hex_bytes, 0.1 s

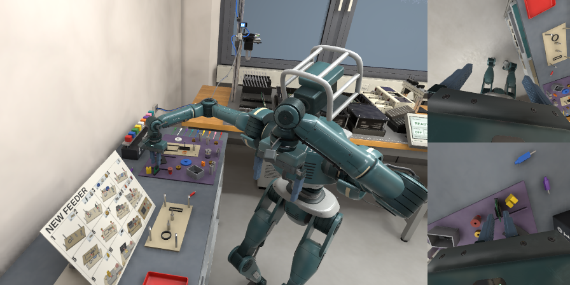R -248 751 1134, 0 100 0, -95 0 32, 20. L 187 443 583, 0 100 0, -69 0 72, 110. Base. Camera 824, 3 48 88, 100 -5 0

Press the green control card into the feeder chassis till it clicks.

8007F886D800800800D08800800800800800800000800800800
